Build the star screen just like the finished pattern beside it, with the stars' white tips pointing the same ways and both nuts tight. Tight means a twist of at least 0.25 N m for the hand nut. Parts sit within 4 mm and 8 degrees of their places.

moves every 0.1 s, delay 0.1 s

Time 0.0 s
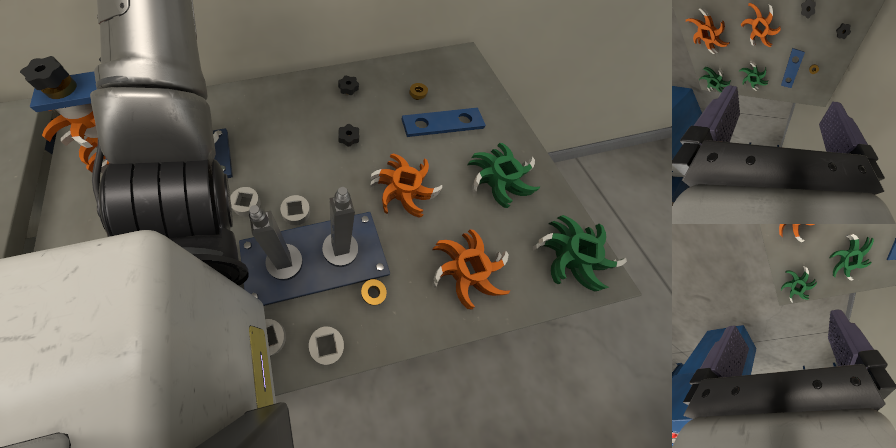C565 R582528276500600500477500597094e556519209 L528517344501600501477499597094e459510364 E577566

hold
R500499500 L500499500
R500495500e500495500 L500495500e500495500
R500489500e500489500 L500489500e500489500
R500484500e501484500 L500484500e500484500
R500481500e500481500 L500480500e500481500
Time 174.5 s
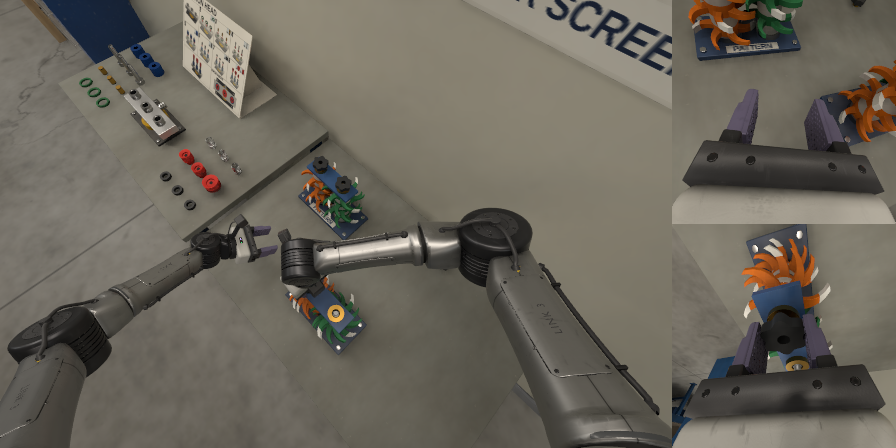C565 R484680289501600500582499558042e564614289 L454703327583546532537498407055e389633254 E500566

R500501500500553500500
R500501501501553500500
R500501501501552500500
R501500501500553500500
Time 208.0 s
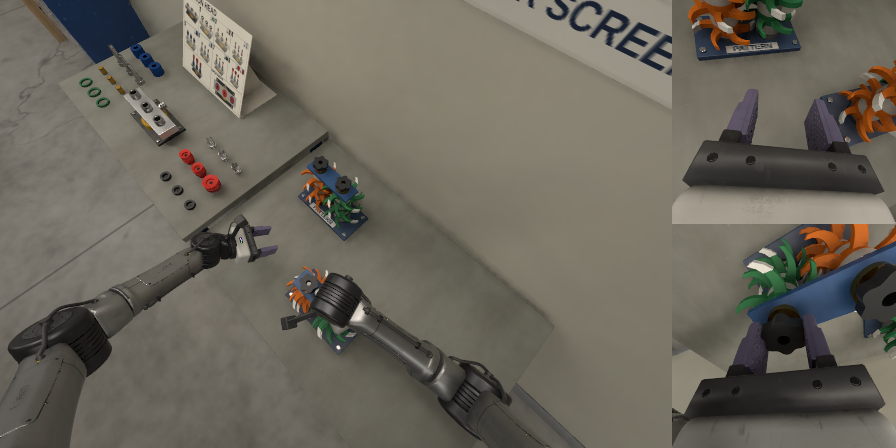C565 R502679272500600500451500587042e566661231 L454703327583546532537498407055e389633254 E500566

hold
R500500500500500500516
hold
hold
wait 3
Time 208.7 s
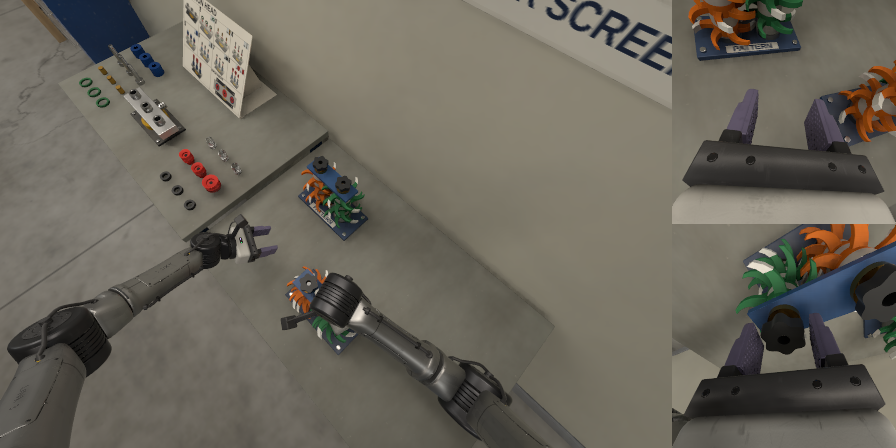C565 R502679272500600500451500587058e566661231 L454703327583546532537498407055e389633254 E500566

R500500500500499500500
R499500500500483500500
R499500500500461500500
R501500501500450500500
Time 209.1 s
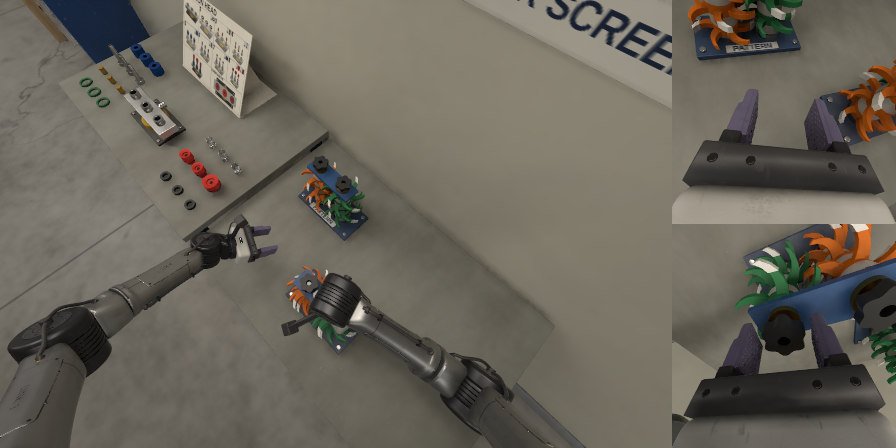C565 R501679271499600500436499576058e567661232 L454703327583546532537498407055e389633254 E500566

R501500501500448500500e521484533
R500500500500448500500
R500500500500448500500
R500500500499448500500
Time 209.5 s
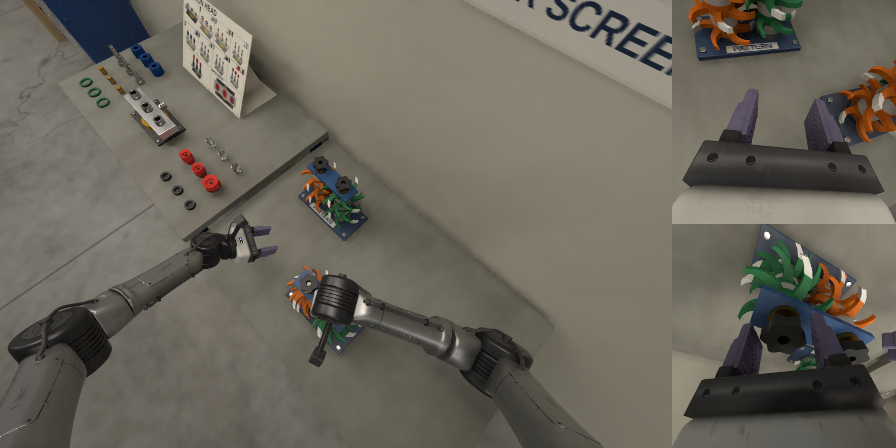C565 R502679272500600500400500507058e575654246 L454703327583546532537498407055e389633254 E500566

R500500500499448500500
R500500500500448500500
R500500500500447500500e508477529
R500500500500448500500
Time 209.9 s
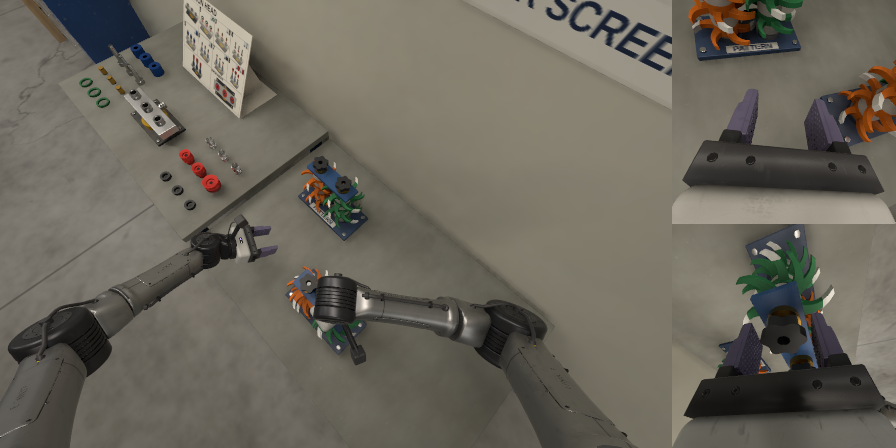C565 R501679273500600500426500433058e580646258 L454703327583546532537498407055e389633254 E500566

R500499501500448500500
R500499500499448500500
R500500500499448500500
R500500500500447500500
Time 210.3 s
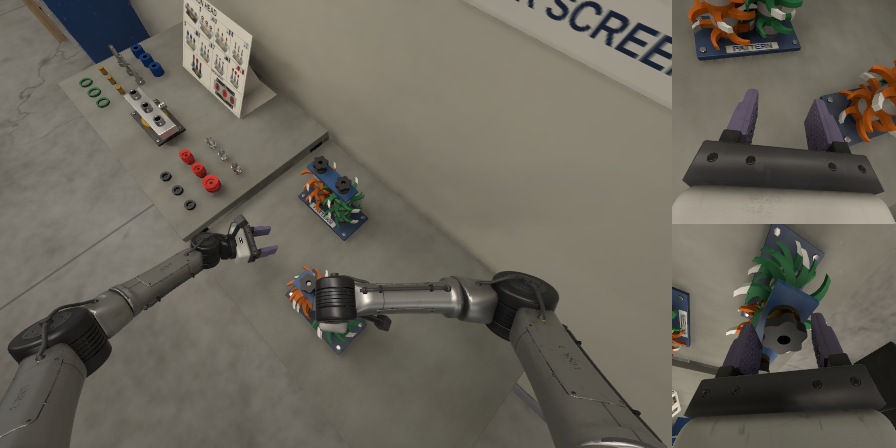C565 R501679273500600500497500400058e583636269 L454703327583546532537498407055e389633254 E500566

R500500500500447500500
R500499500500448500500
R500499500500448500500
R500500500500448500500
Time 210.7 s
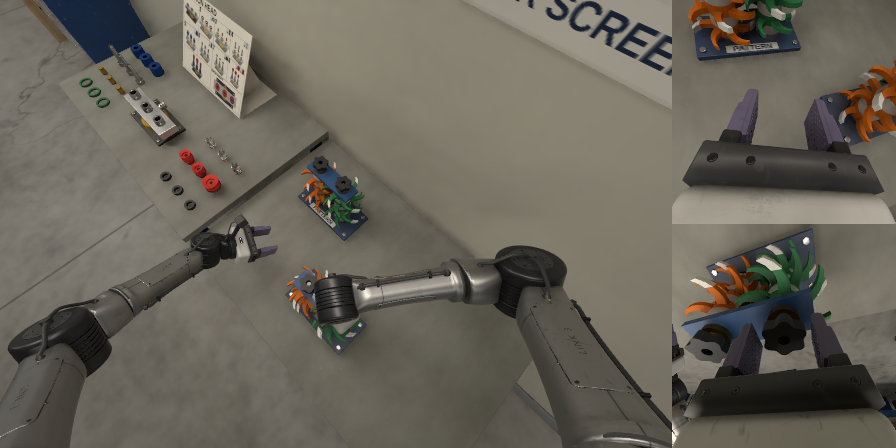C565 R500679273500600500570500429058e582627278 L454703327583546532537498407055e389633254 E500566

R500500500499448500500
R499500500499448500500
R499500500500448500500
R500500500500448500500
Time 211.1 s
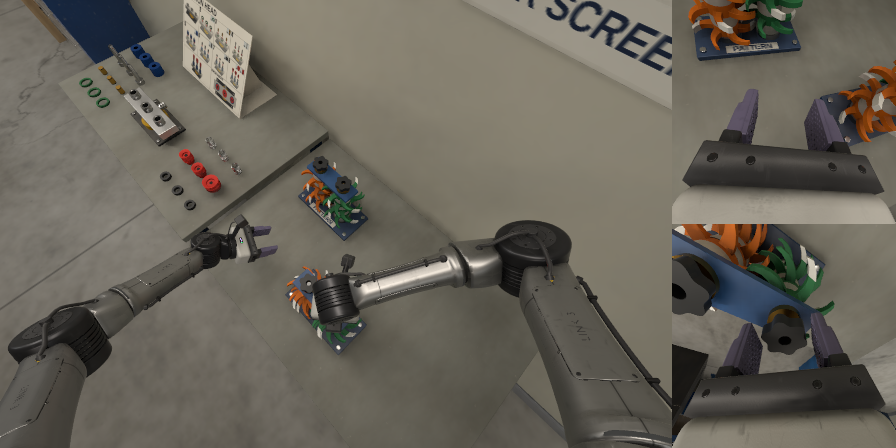C565 R500679272500600500600500501058e580617285 L454703327583546532537498407055e389633254 E500566

R500499500500447500500
R500499500500447500500
R501500500500449500500
R500500500500466500500
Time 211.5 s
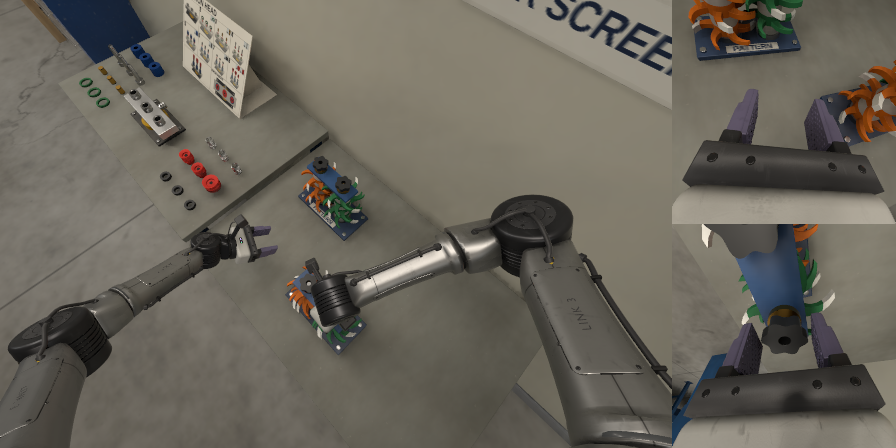C565 R500679271500600500569499573058e576607291 L454703327583546532537498407055e389633254 E500566

R500500500500487500500
hold
hold
R500500500500500500476
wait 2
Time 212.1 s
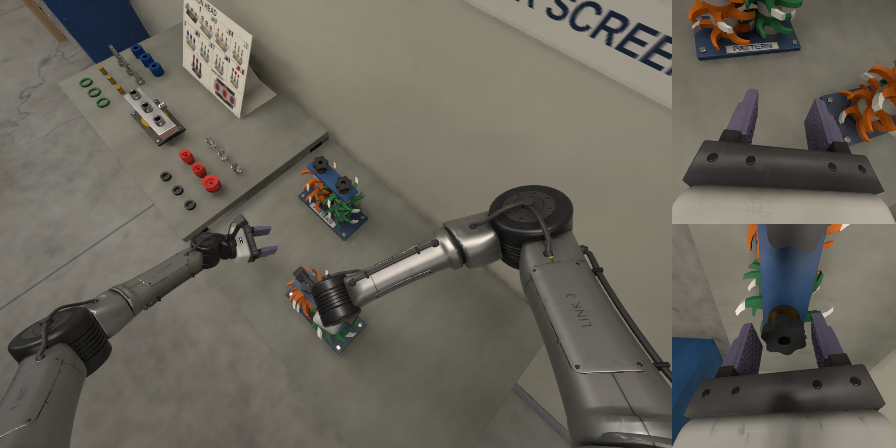C565 R501679271500600501552499586058e574603293 L454703327583546532537498407055e389633254 E500566

hold
hold
hold
R500500500500502500500
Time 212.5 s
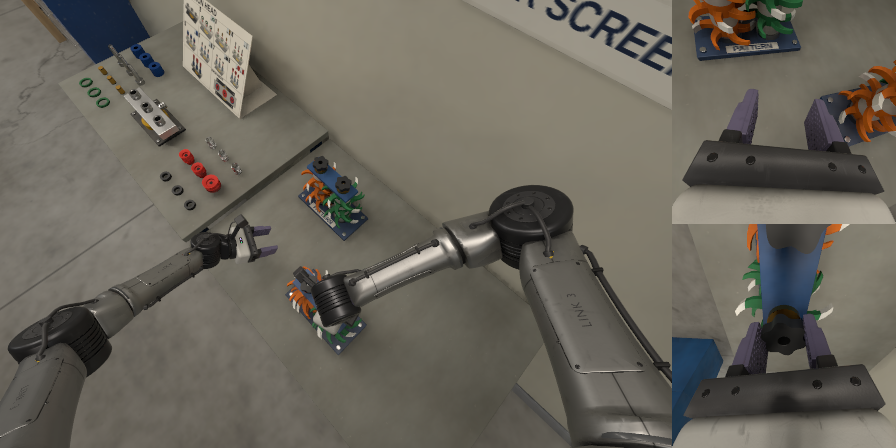C565 R501679271500600501552499586042e574603293 L454703327583546532537498407055e389633254 E500566

R500500500500518500500
R500500500500539500500
R500500500500550500500
R500500500500552500500
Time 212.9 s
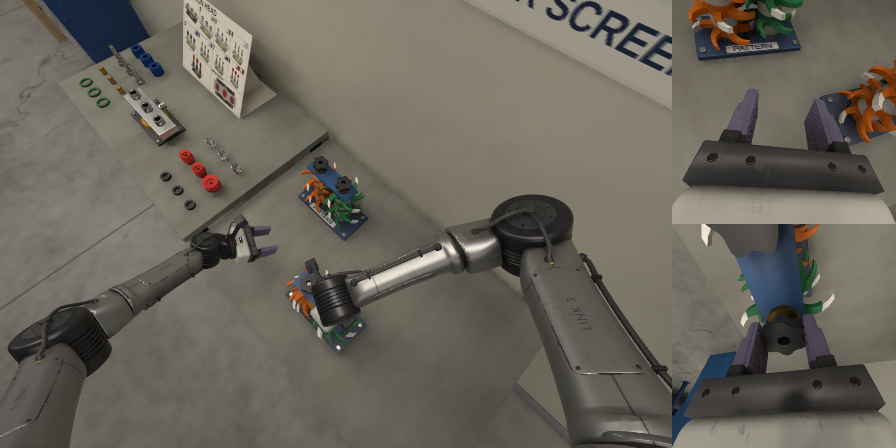C565 R500679272501600501581499559042e576607291 L454703327583546532537498407055e389633254 E500566

R500500500500553501500
R500500500500553501500
R499500500500552500500
R499500500500552500500
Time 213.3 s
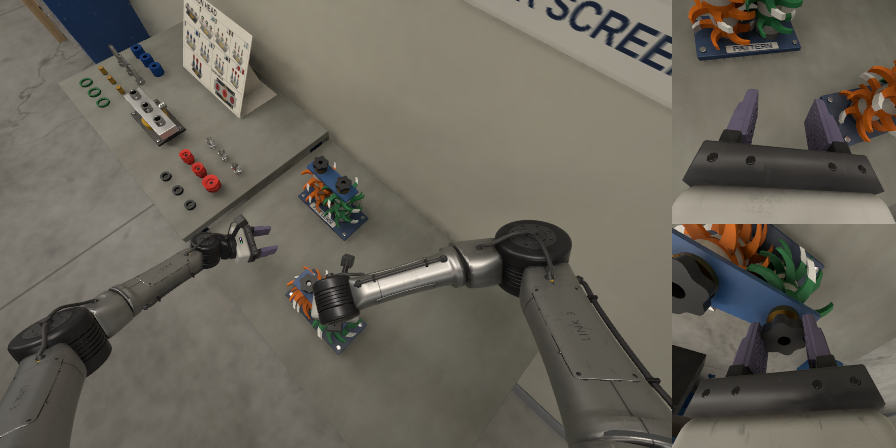C565 R500679272501600500598499483042e580617285 L454703327583546532537498407055e389633254 E500566

R499500500500553501500
R499500500500553501500
R499500500500553500500
R499500500500553500500e502520483
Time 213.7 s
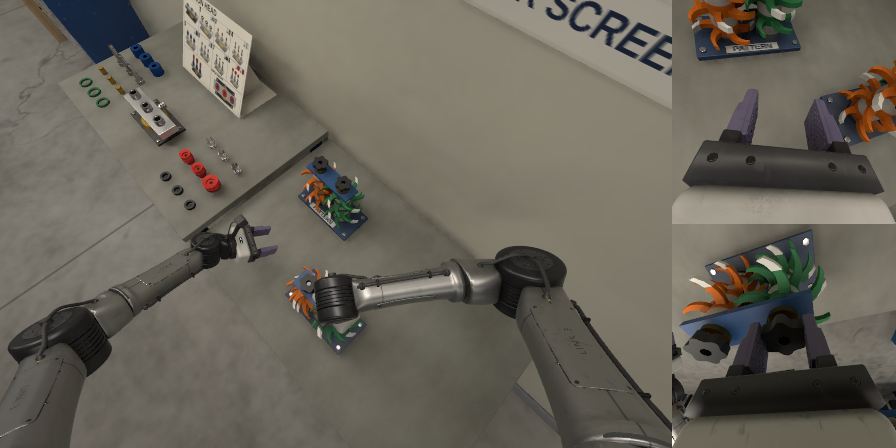C565 R501679273501600499547499412042e582629276 L454703327583546532537498407055e389633254 E500566

R499500500500552500500
R499500500500552500500
R499500500501553500500
R499500500501553500500
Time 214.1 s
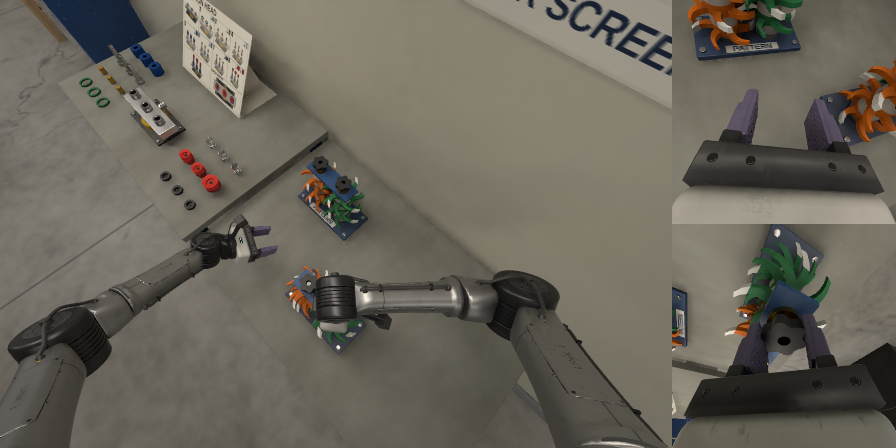C565 R501679273500600499479499402042e583636270 L454703327583546532537498407055e389633254 E500566

R499500500500552500500
R499500500500552500500
R499500500501553500500
R499500500500553500500
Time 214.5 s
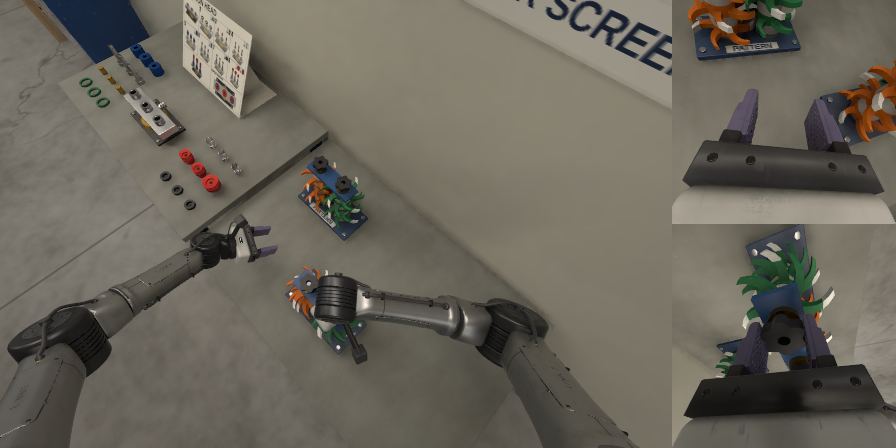C565 R502680273500600499415499448042e581646259 L454703327583546532537498407055e389633254 E500566

R499500500500553500500e489518474
R499500500500552500500
R499500500500552500500
R499500501500552499500
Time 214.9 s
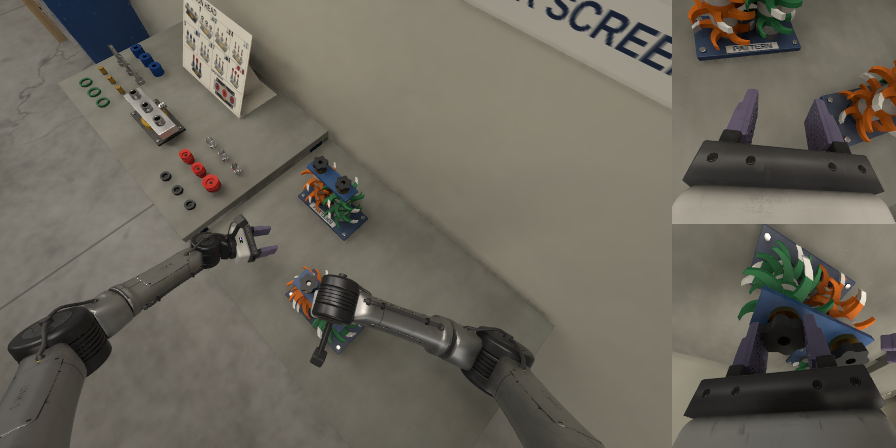C565 R502680272499600500403499525042e576654246 L454703327583546532537498407055e389633254 E500566

R499500501500553500500
R500500500500551500500e479512471
R500500500500534499500
R500500500500513500500
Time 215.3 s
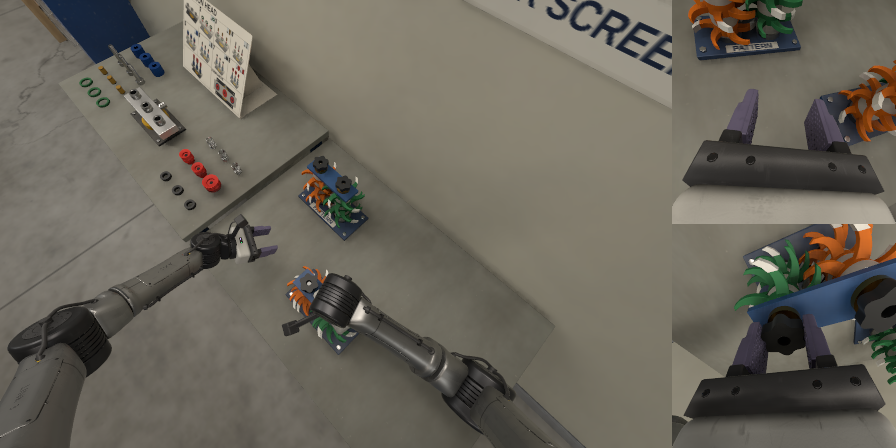C565 R502680271500600500447499585042e568661233 L454703327583546532537498407055e389633254 E500566

hold
hold
R500500500500500500516
hold
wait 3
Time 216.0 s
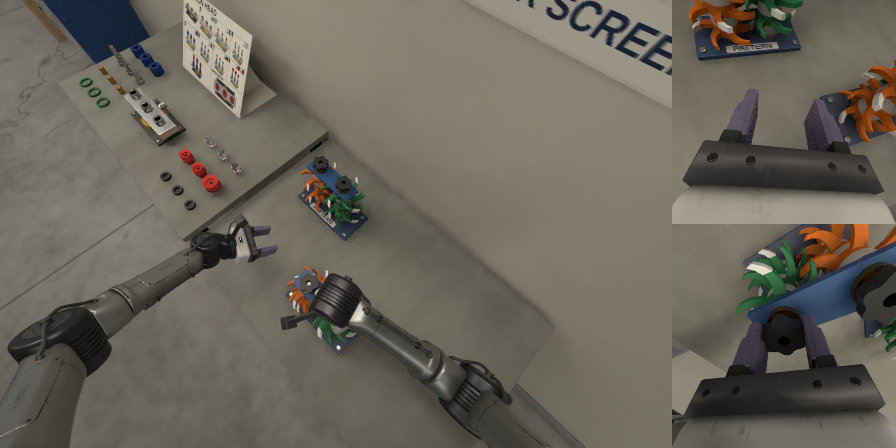C565 R501680271500600500452499588042e566661231 L454703327583546532537498407055e389633254 E500566

hold
hold
hold
R500500500500492500500
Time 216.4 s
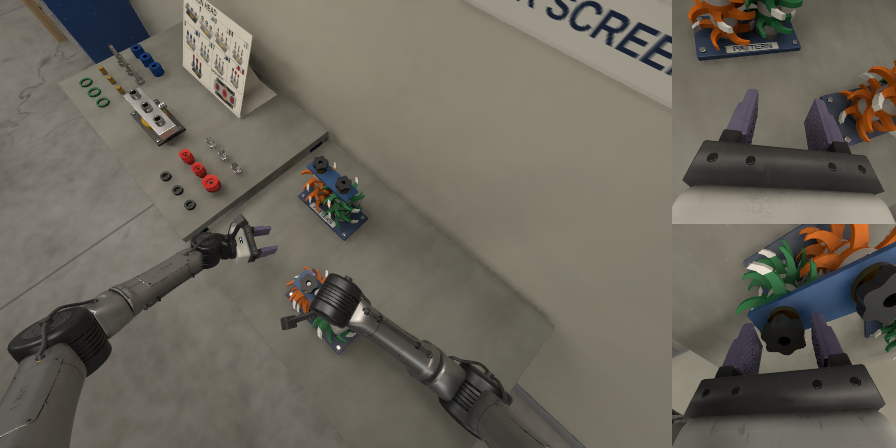C565 R501680271500600500452499588058e566661231 L454703327583546532537498407055e389633254 E500566

R500500500500471500500
R500500501500454500500
R500499501500448500500e520485534
R500500500500447500500
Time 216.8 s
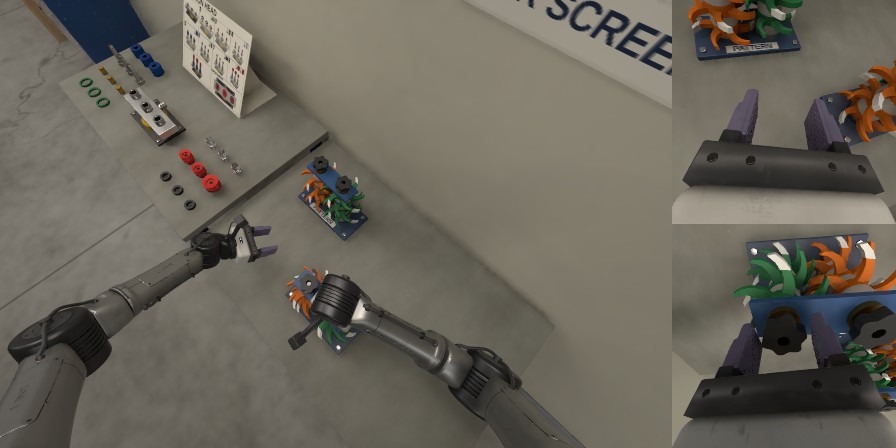C565 R502680272500600500416499554058e571659237 L454703327583546532537498407055e389633254 E500566

R500500500500448500500
R500500500499448500500
R500499500499448500500
R500499501500448500500e511478530
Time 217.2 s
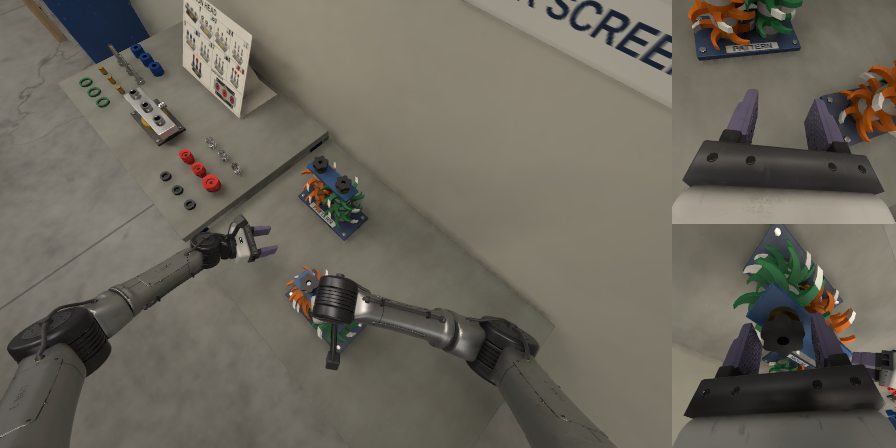C565 R502680272500600500403500477058e578651251 L454703327583546532537498407055e389633254 E500566

R500500500500448500500
R501500500500448500500
R500500500499448500500
R500500500499448500500
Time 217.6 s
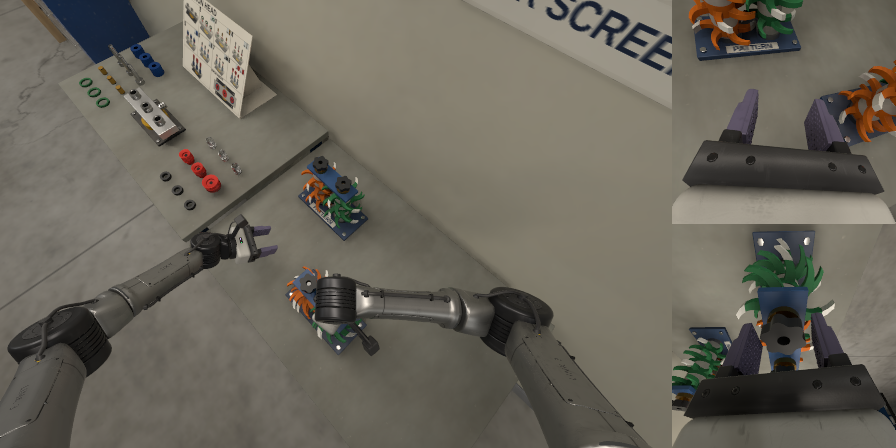C565 R501680273500600500449500414058e582642263 L454703327583546532537498407055e389633254 E500566

R500500501500448500500
R500499500500447500500
R500499500500447500500
R500500500500448500500
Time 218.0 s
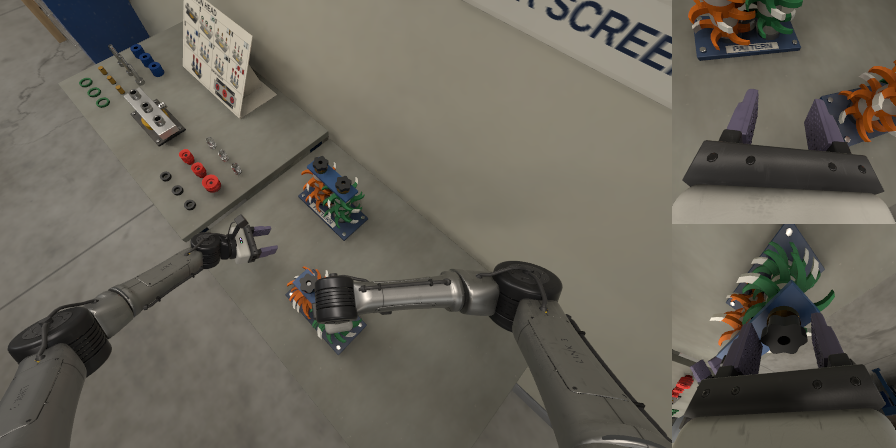C565 R501679273500600500527500404058e583632273 L454703327583546532537498407055e389633254 E500566

R500500500500448500500
R500500500500448500500
R500500500499447500500
R500500500499447500500
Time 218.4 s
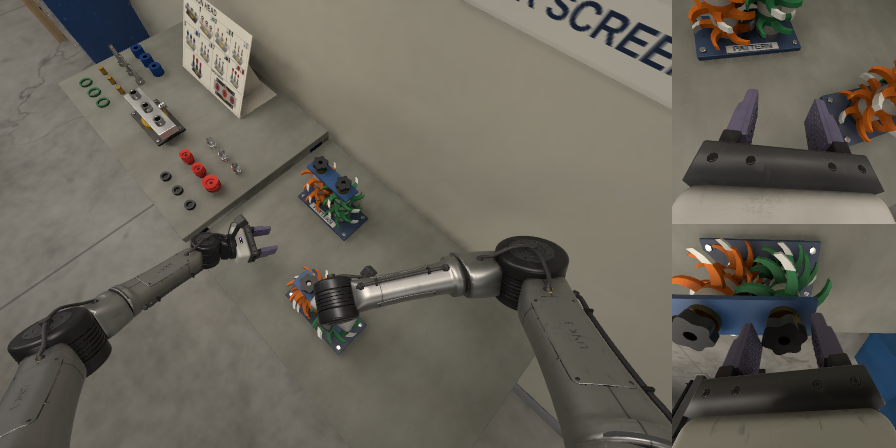C565 R500680272500600500588500453058e581623281 L454703327583546532537498407055e389633254 E500566

R500499500500448500500
R500499500500448500500
R500500500500448500500
R500500500500448500500
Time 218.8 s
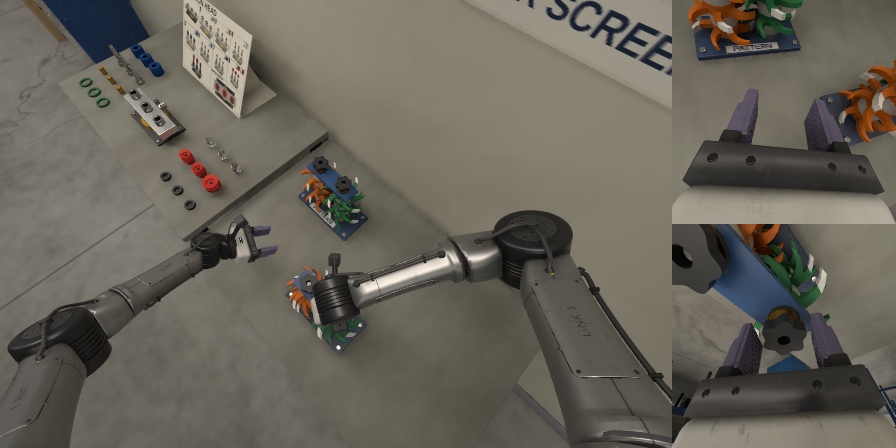C565 R500680272501600500595499531058e578613288 L454703327583546532537498407055e389633254 E500566

R500499500500448500500
R500499501500456500500
R500500501500476500500
R500500500
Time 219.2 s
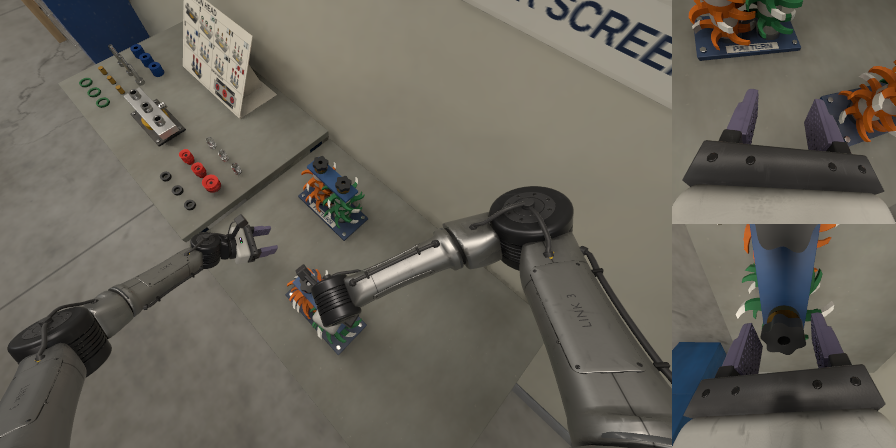C565 R501679272500600501554499584058e574603293 L454703327583546532537498407055e389633254 E500566

hold
hold
R500500500499500500476
hold
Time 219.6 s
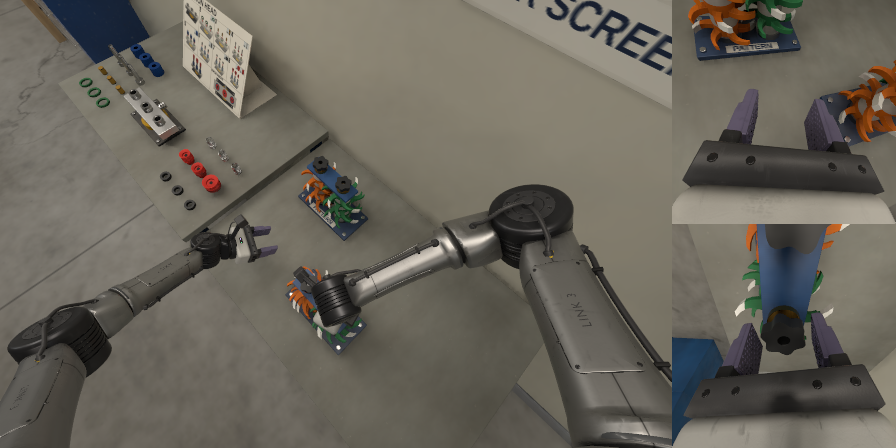C565 R501679271500600501552499586058e574603293 L454703327583546532537498407055e389633254 E500566

hold
hold
hold
hold
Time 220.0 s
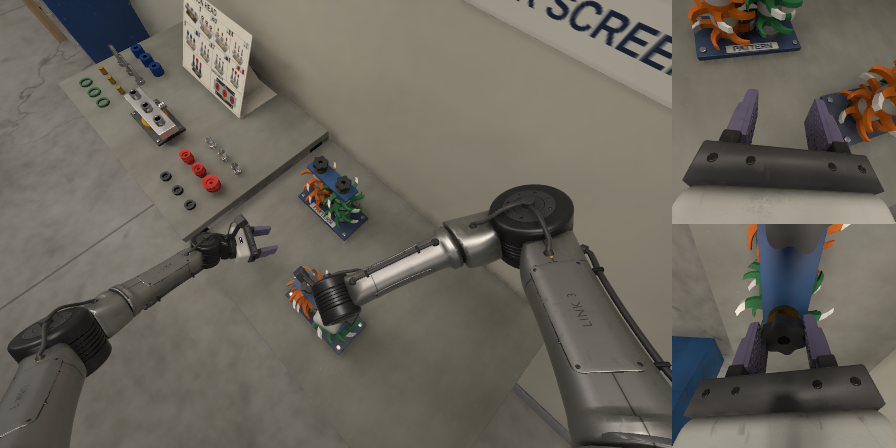C565 R501679271500600500552500586042e574603293 L454703327583546532537498407055e389633254 E500566

R500500500501509500500
R500500500501529500500
R500500500500546500500
R500500500500552500500
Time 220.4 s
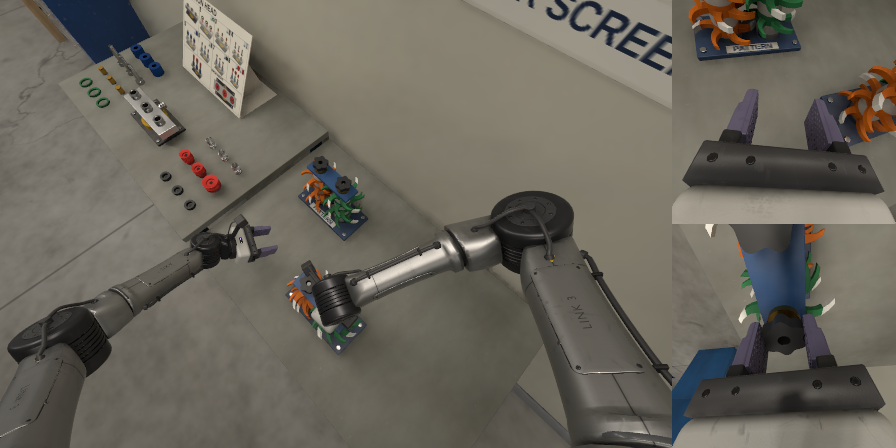C565 R501679271500600500575500567042e575605292 L454703327583546532537498407055e389633254 E500566

R500500500500552500500
R500500500500552500500
R500500500500553500500
R499500500500553500500
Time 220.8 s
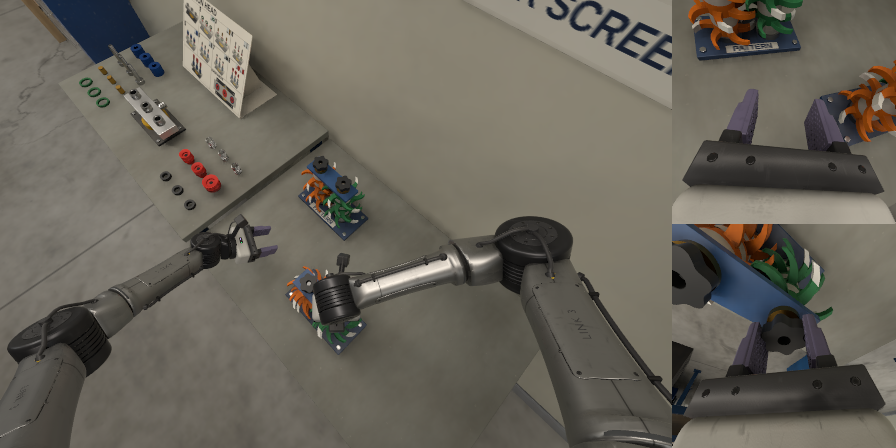C565 R500680272500600500600500492042e580615286 L454703327583546532537498407055e389633254 E500566

R499500500500552500500
R499500500500552500500e503519486
R499500500500553500500
R499500500500553500500
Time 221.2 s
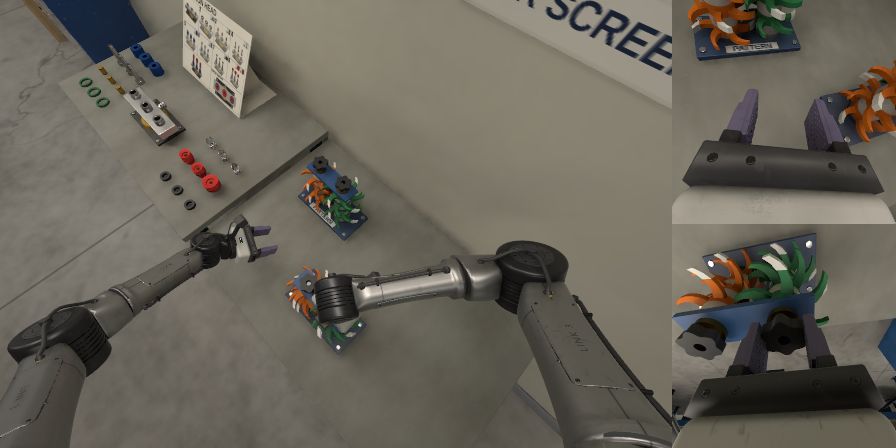C565 R500680273500600500564500423042e582625280 L454703327583546532537498407055e389633254 E500566

R499500500500552500500
R499500500500552500500
R499500500500553500500
R499500500500552500500
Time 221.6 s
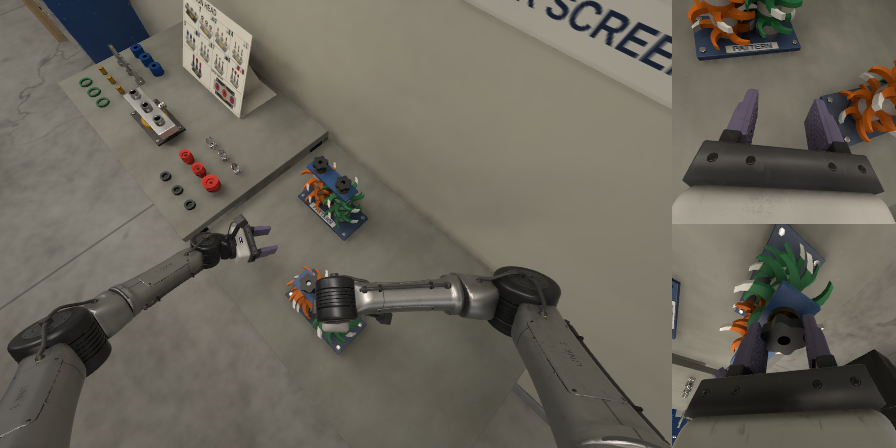C565 R501680273500600500488500401042e583634271 L454703327583546532537498407055e389633254 E500566

R499500500500552500500
R499500500500553500500
R499500500500553500500
R499500500500552500500e492519475
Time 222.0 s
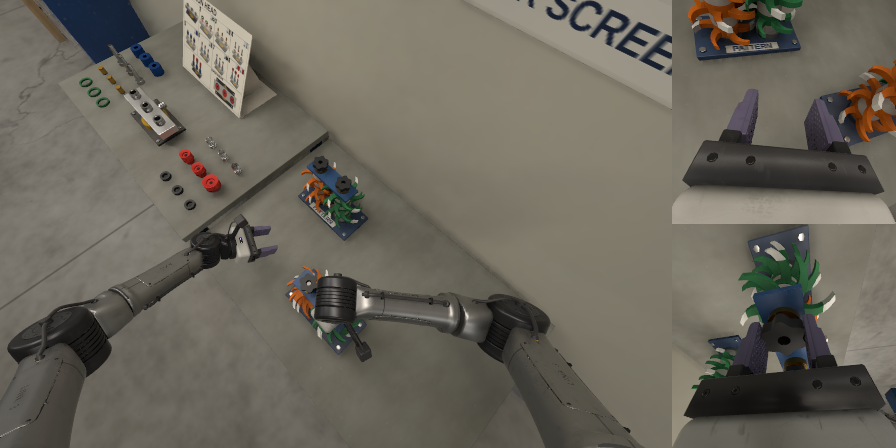C565 R502680273500600500420500440042e581644260 L454703327583546532537498407055e389633254 E500566

R499500500500552500500
R499500500500552500500
R499500501500553500500
R499500501500553500500e485516471
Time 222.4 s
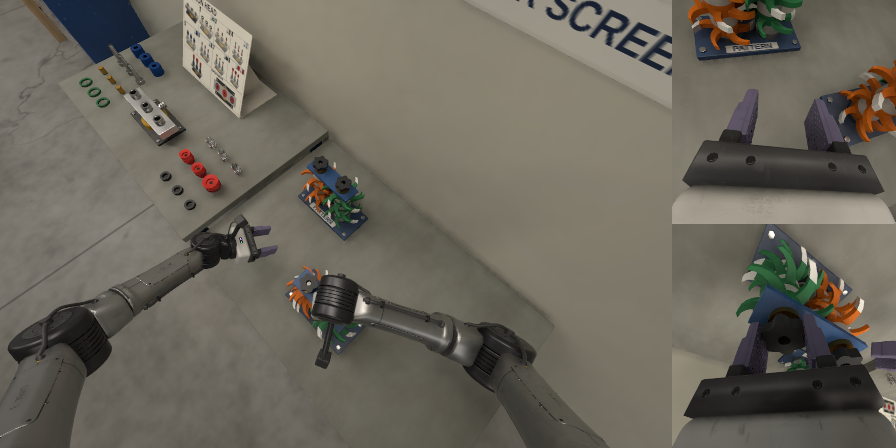C565 R502680272500600500401500515042e577653248 L454703327583546532537498407055e389633254 E500566

R499500501500552500500
R499500501500552500500
R500500500500544500500
R500500500500524500500
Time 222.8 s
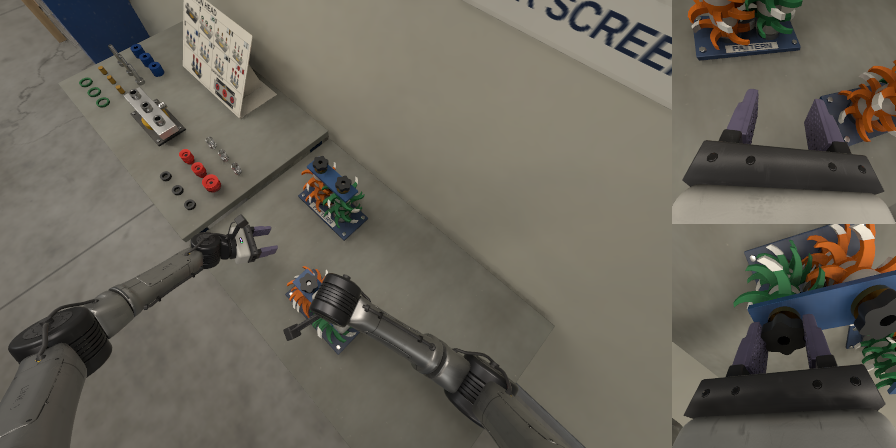C565 R502680272500600500441500581042e569660235 L454704327583546532537498407055e389633254 E500566

hold
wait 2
R500500500500499500516
hold
hold
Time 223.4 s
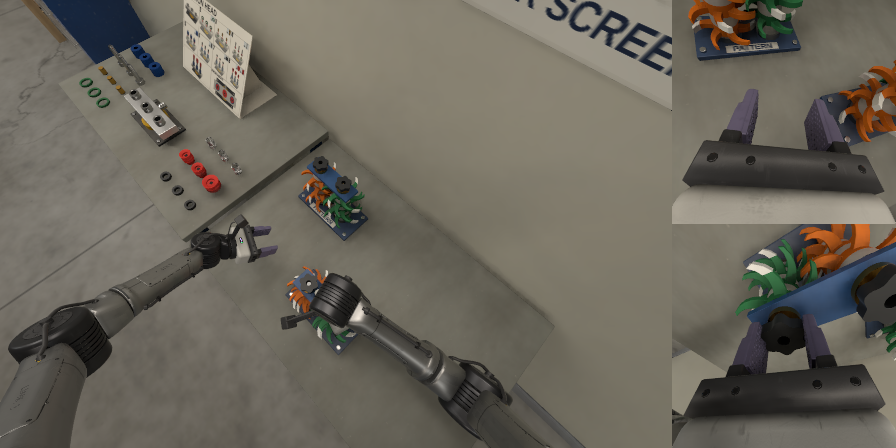C565 R502680271500600500452500588042e566661231 L454704327583546532537498407055e389633254 E500566

hold
hold
hold
R500500500500492500500e505498508
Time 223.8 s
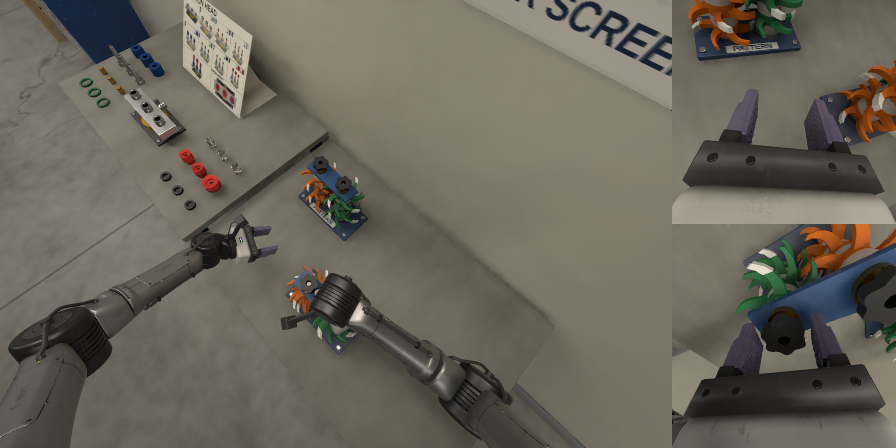C565 R502680271500600500452500588058e566661231 L454704327583546532537498407055e389633254 E500566

R499500500500471500500
R500500501500454500500
R500500501500448500500e521484532
R500500500500448500500
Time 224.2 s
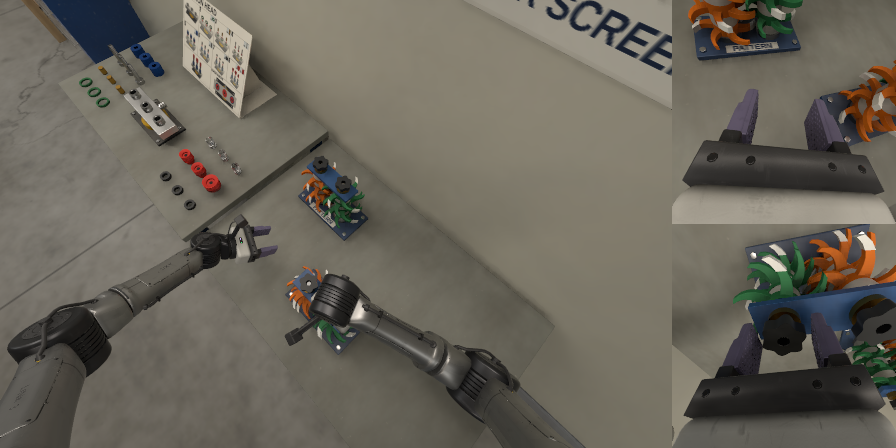C565 R502680272500600500422500562058e571658238 L454703327583546532537498407055e389633254 E500566

R500500500500448500500
R500500500499448500500
R500499500499448500500
R500500500499447501500e511479530
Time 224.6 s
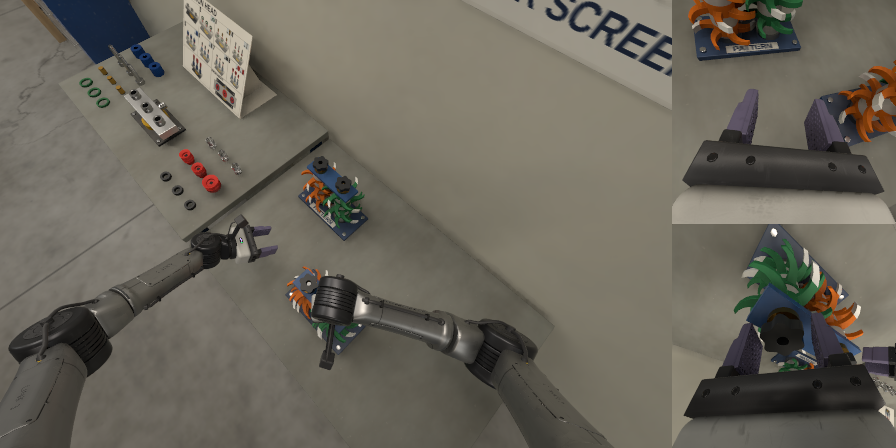C565 R502680272500600500401500487058e578651251 L454704327583546532537498407055e389633254 E500566

R500500500500447501500
R501499500500448500500
R500499500500448500500
R499500500500448500500
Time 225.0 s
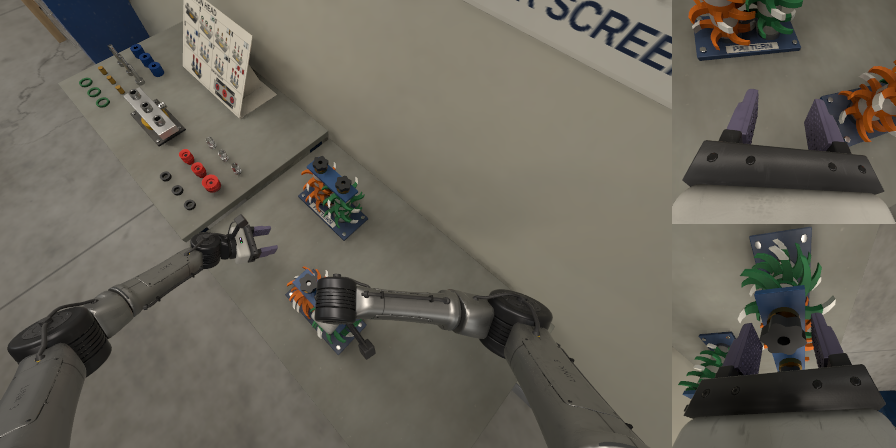C565 R501680273500600500441500419058e582642264 L454703327583546532537498407055e389633254 E500566

R500500500500448500500
R500500501499447500500
R500500501499448500500
R500499500500448500500
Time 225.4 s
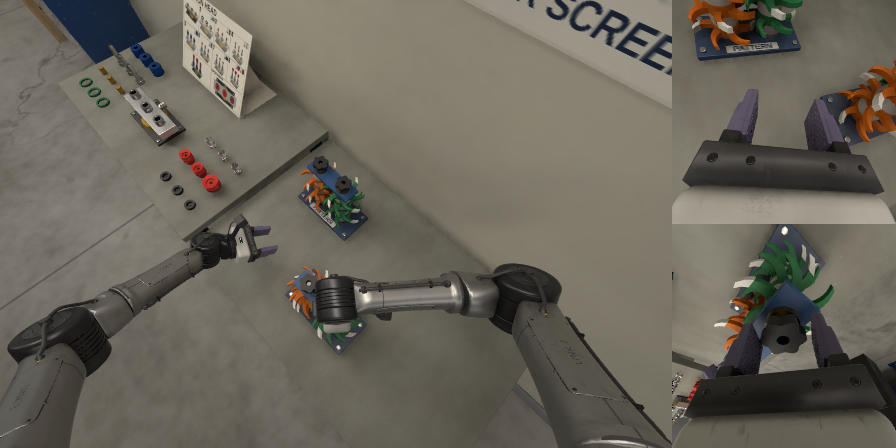C565 R501680273500600500517500401058e583632273 L454703327583546532537498407055e389633254 E500566

R500500499500447500500
R500500500500448500500
R500500500500448500500
R500499500500448500500
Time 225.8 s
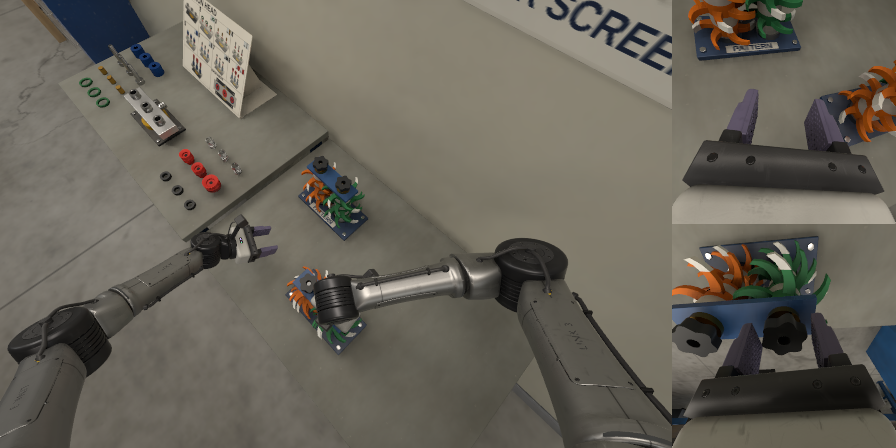C565 R500680272500600500583500444058e581623281 L454703327583546532537498407055e389633254 E500566

R500499500500447500500
R500500500500448500500
R500500500500448500500
R500500500500448500500
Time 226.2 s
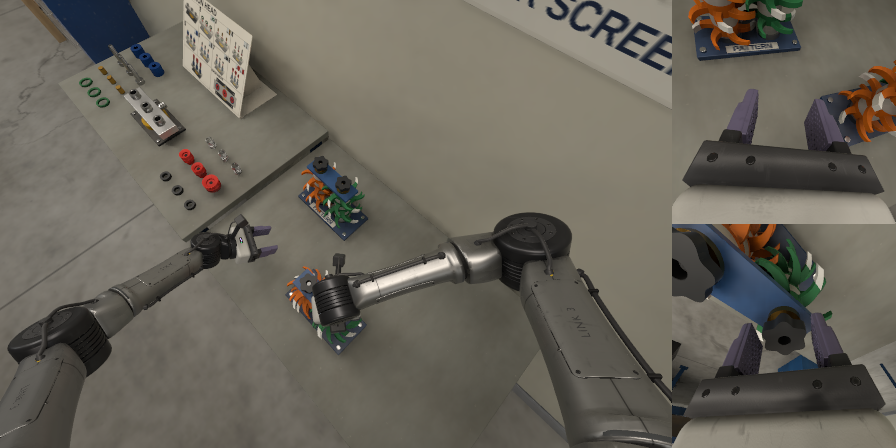C565 R500680272500600500598500521058e578613288 L454703327583546532537498407055e389633254 E500566

R500500501500448500500
R500499501499456500500
R500499500499476500500
R500500500500493500500
